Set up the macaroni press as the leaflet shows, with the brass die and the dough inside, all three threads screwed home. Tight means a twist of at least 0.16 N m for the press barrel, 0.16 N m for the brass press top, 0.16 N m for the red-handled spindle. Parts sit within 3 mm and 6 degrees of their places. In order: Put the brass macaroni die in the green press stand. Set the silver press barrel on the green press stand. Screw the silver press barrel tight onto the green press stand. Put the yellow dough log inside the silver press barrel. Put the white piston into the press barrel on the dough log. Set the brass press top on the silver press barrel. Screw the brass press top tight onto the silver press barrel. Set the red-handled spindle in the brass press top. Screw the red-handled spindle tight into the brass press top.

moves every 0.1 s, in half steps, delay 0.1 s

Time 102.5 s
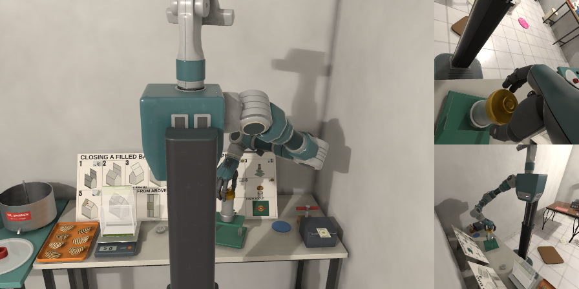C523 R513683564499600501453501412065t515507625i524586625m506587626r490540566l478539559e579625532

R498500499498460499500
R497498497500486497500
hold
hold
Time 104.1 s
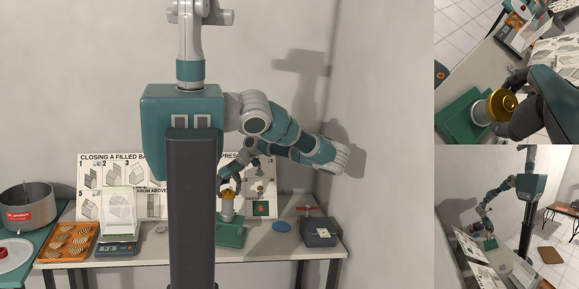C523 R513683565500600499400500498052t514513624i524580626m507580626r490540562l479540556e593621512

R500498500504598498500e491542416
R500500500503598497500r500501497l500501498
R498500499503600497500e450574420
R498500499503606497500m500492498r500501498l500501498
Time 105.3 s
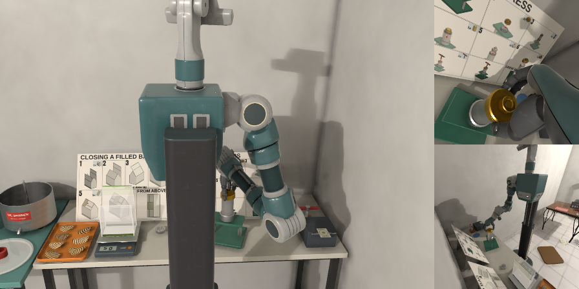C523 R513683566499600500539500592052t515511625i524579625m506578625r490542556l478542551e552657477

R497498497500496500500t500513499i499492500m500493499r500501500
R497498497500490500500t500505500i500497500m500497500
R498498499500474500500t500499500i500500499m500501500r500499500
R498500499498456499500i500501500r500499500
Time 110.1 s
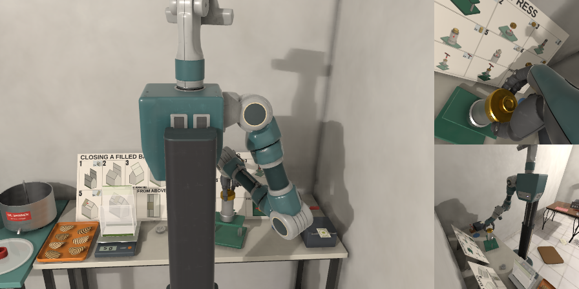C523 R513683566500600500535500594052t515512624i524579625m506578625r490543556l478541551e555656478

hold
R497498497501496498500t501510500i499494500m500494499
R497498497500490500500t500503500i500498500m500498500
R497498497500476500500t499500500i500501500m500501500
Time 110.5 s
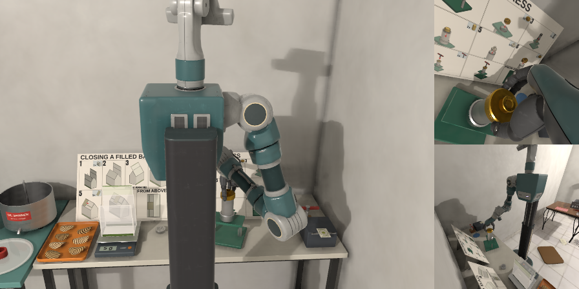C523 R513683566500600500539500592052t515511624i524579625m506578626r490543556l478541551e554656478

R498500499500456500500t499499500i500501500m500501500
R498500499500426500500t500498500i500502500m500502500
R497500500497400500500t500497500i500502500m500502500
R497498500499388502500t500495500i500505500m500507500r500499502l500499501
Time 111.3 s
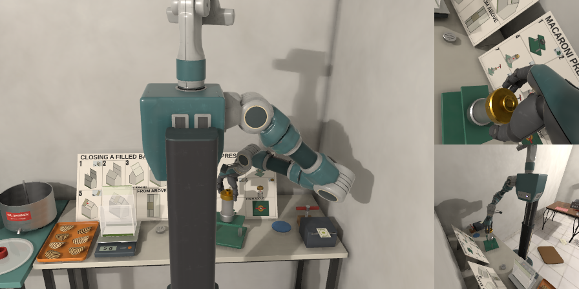C523 R513684565502600500431501573066t515506625i524586626m506587626r490541560l478540554e591629494

R498498499497408503500r500501503l500500503
R498498499497406503500r500500502l500500502e490494557
R497498497497398503500r500500502
R495498496496390502500l500500501
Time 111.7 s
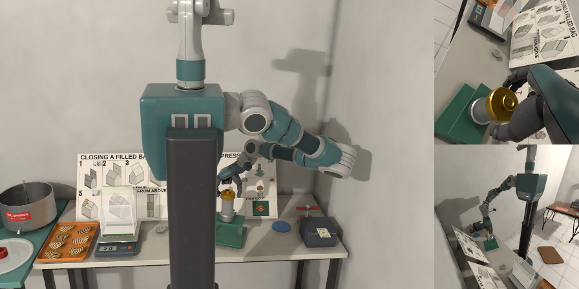C523 R513684565502600500401502512065t515506625i524586626m506587625r490541565l478539559e594621508

R494498498496384502500
R495498496497384500500r500499501
R495498496497384500500
R498498496497388500500
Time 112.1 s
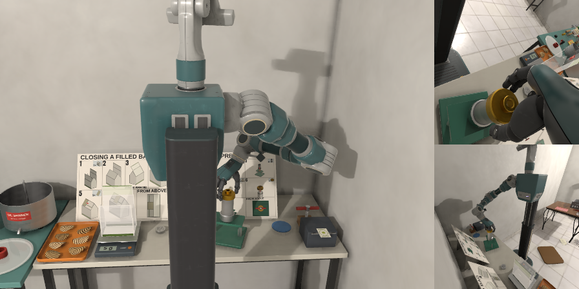C523 R513684564500600501424501435066t515506625i524587626m506587625r490541566l478539559e584626524

R497498497497410500500
R498498499498436499500e468490544
R500498497500466497500
hold
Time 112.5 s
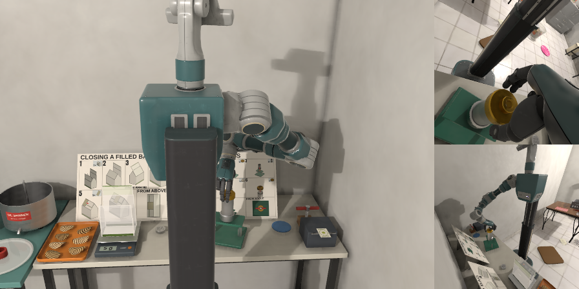C523 R513684564499600500480500402066t515506625i524587626m506587625r490540566l478539559e574626536

hold
hold
R496500499500504500500t500503500i500497500m500497500
R496500499500510500500t500508500i500492500m500491500
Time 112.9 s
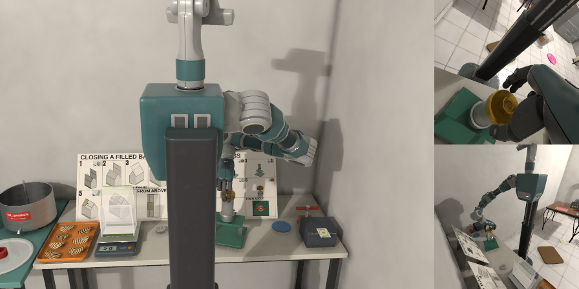C523 R513684564500600500484500401066t515506625i524587626m506587625r490540566l478539559e573625537

R498500499500524500500t500511500i500489500m500488500
R498498499500544500500t500499500i500488500m500488500
R497498497500574500500t501499500i500499500m500498500
R498500499503600500500t502507499i499499499r500500499l501500499
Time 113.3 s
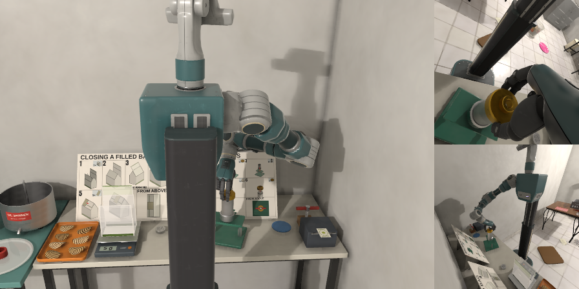C523 R513684564500600500467500406053t514510625i524579626m506578626r490540566l478539559e576626535

R502500501503614500500t502515499i499497499m500499499r500500497l501500497e564484426
R502500501503616500500t502517498i499494499m500495498
R500498500503616500500t502514499i499493499r500500497l501500497
R498498499503616500500t502514499i499490499m500491499r500500497
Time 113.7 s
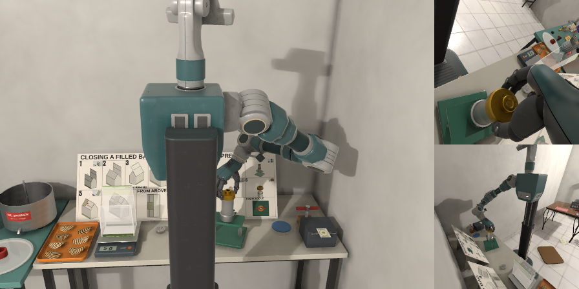C523 R513684565501600500410500457052t514512624i524580625m506580625r490540564l479539557e588623520

R498498499503610500500m500491499r500500497l500500498
R497498500503602500500r500500497l500500498e512516421
R497498500503588500500e492542420
R498498499503572500500t502515498r500501497l500501498
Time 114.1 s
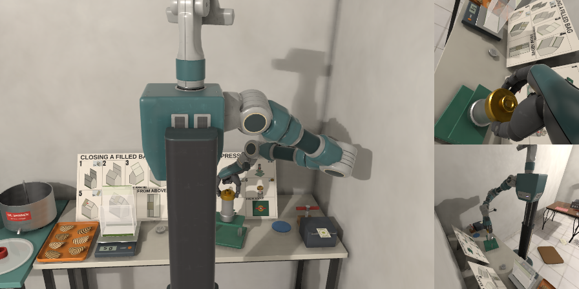C523 R512684565500600499406500535052t515512625i524579625m506578625r491540560l479539554e595621505

R498498499501544498500
R498498499501518498500
Rr499501499l500501499
hold
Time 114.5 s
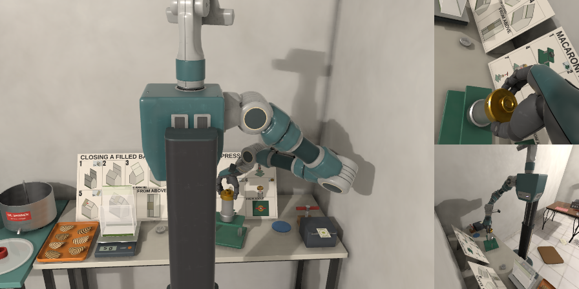C523 R513684565500600499424500565052t515512624i524579625m506578625r491540558l479540552e593627496

Rt501516498r500501499l500501499
R498498499500516500500t501522496i499488498m500490497r500501499
R497500497501536498500t501523496
R497498497501544498500r500501499
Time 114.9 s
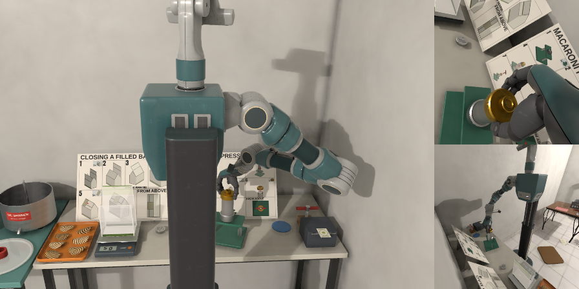C523 R513684565500600500430500571051t515512624i524579625m506578625r490542557l478541551e592628495

R497498497501540498500r500501499
R498498499500536500500
R498498499500536500500
R498498499501536498500
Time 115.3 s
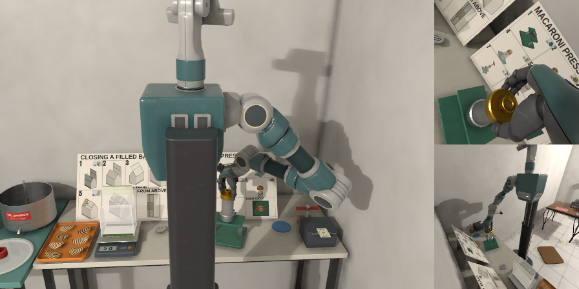C523 R513684565499600500453500588051t514512624i524579625m506578625r490543556l478541551e586636488

R498498499500536497500
R498498499500536497500
R498498499501536498500t506523497m499489497
R500498497501536498500
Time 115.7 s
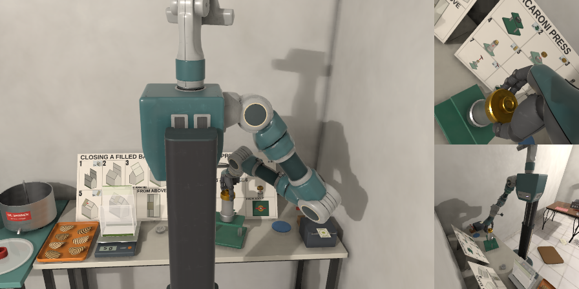C523 R513684565500600500475500597051t512512624i525578625m507578625r490543556l478541551e578643483

R500498497500536500500
R498498499500530500500
R497498497500520497500
R498500499500498500500t508523497
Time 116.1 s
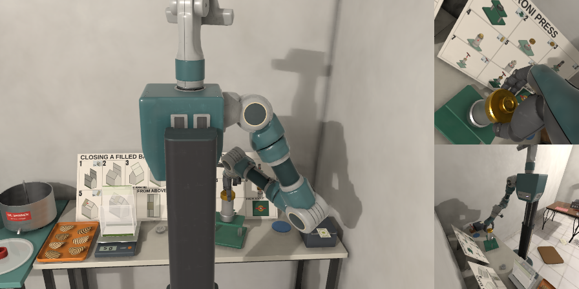C523 R513684566500600500501500600051t512512624i525578625m506578625r490543556l478541551e569649479

hold
hold
hold
hold
R497498497t506519498i498491499m500492498
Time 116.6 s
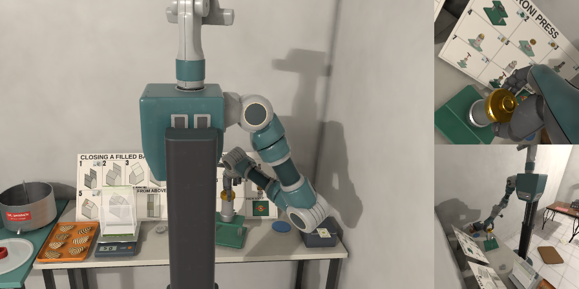C523 R513684566499600500498500600051t514512624i525578625m506578625r490543556l478541551e569649479

Rt502507500i499496500m500497500
R498496496t500499500i500501500m500501500
R498492496t500499500i500501500m500501500
R498478496t500498500i500501500m500501500
R498458499t500498500i500501500m500501500
R507430501t501495500i500505500m500505500r500500501l500500501
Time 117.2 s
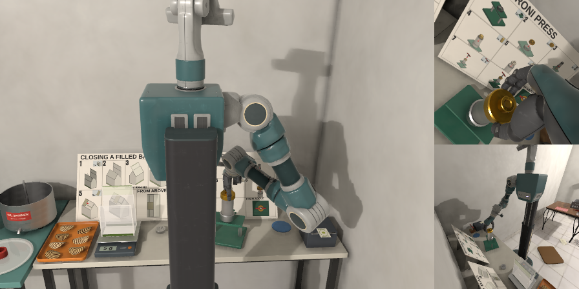C523 R513683565499600500498500600055t514510624i525581625m506580625r490543556l478541551e569649479

R522416505i500507500m500507500r500500503
R559450514500498500500t501498500i499505500r500499503l501498505
R597496522r500498507l500499503
R615526525500498500500l501498504
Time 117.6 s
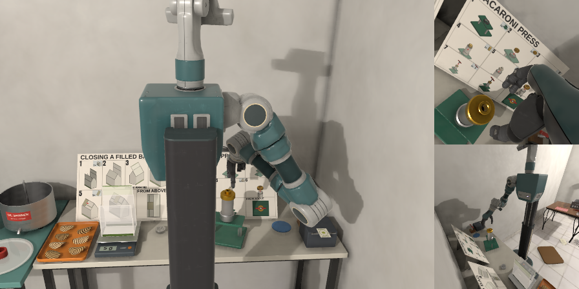C523 R519668567499600500497500600066t514506624i524587625m506586625r490542558l478541553e574646484

R615536525500498500500r500500504l501498503
R614540524501496498500r500500502l501499503
R613540525r500500502
R613540525501498498500
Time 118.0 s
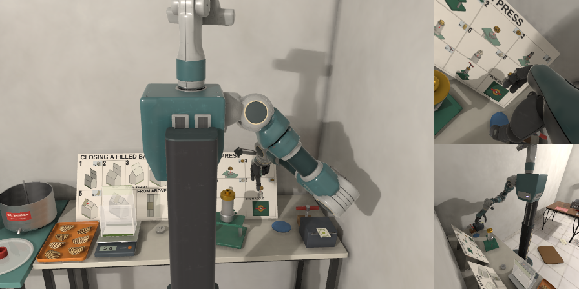C523 R544676573499600500495500600066t515506624i524587625m506587625r490541564l479538558e588633477

R613542525l500500501
R614542524500498500500
R614542524
R613544525501498498500
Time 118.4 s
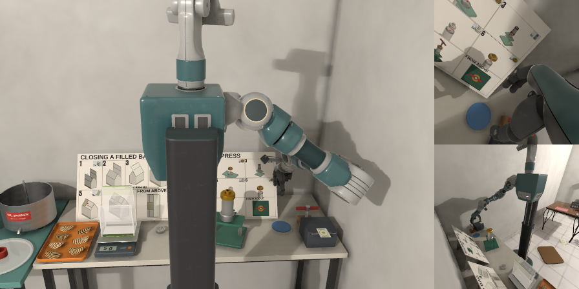C523 R569685579499600500494500600066t515506624i524587625m506587625r490541566l479539559e596623477

R607548523
R592552518501498498500
R572554514
R546544508
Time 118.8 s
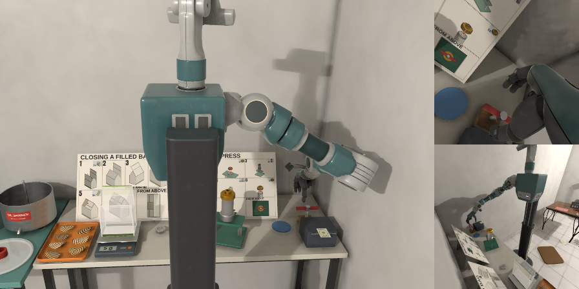C523 R589694584499600500492500600066t515506624i524587625m506587625r490541566l479539559e599618484

R521530503
R506514500
hold
R497498497
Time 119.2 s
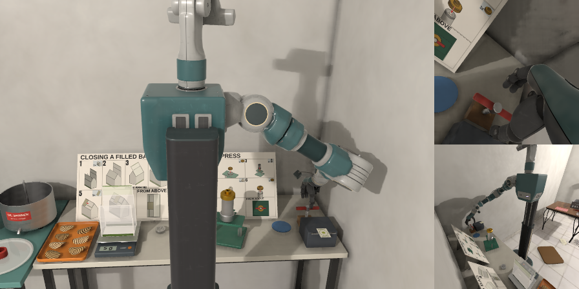C523 R598703587500600500492500600066t515506624i524587625m506587625r490541566l479539559e598620488

hold
R497500497t500503500i500497500m500497500
R498512499t500508500i500492500m500492500
R500526503t500512500i500488500m500488500
R500530503498500499500t500511500i500488500m500488500
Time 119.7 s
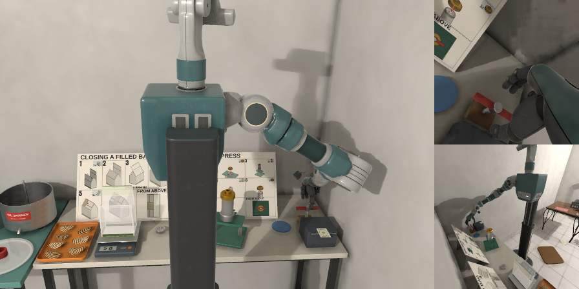C523 R598704587500600500492500600063t515507624i524585625m506585625r490541566l479539559e597621488

R499526502t500510500i500495500m500495500
R498520499t500503500i500495500m500495500
R498514496t500503500
R497506497t500501500i500498500m500498500
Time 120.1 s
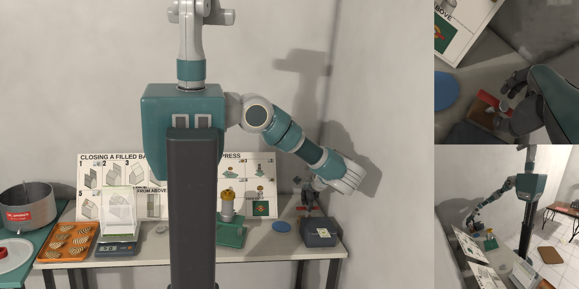C523 R599711588500600499492501600037t515521624i524573625m506573625r490541566l479539559e594625490

Rt501509498i500496499m500496498r500500499l500501499
Rt500501500i500499500m500499500r500499500l500501500
Rt501506499i500496499m500496499r500500499
Rt500498501i500501501m500501501r500500501l500500501
